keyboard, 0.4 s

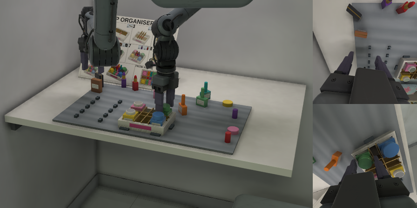R 49 695 1575, 0 100 0, -61 0 -79, 53. L -231 634 1782, 0 100 0, 87 0 -49, 66. Base. Camera 767, 1 40 92, 100 -3 0

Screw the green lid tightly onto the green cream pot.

R> x15
